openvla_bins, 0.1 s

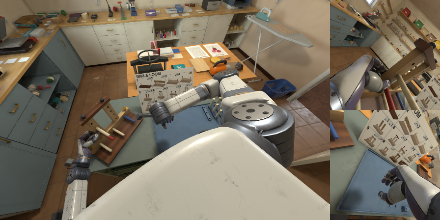R 3 84 653, 17 72 67, 4 -69 73, 25, tips 15 27 124, 21 67 125, 5 67 125, -13 67 122, -28 69 109. L -402 129 656, 49 -66 58, 87 41 -26, 16, tips 17 -32 124, 20 -63 126, 5 -63 126, -12 -63 122, -27 -59 108. Base. Camera 1610, 0 -57 -82

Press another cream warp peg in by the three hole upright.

149 123 134 138 131 110 68 128 128 128 128 128 128 128 128 128 128 128 128 128 128 128 128 128 128 128 128 128 3 128 128 128 128 128 128 128 128 128 128 128 128 128 128 128 128 128 128
